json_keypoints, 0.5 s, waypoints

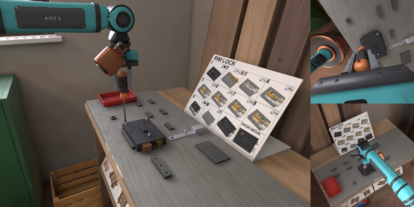R 663 37 210, 1 0 -100, 98 -22 1, 33. Camera 464 -708 478, 37 84 -41, 92 -40 0
{"arm": {"points": [662.2, 36.9, 329.8, 637.2, 42.7, 209.7, 688.6, 31.1, 210.0]}}

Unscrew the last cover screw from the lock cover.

{"arm": {"points": [663.0, 35.4, 324.6, 642.2, 29.8, 204.6, 683.7, 41.6, 204.7]}}
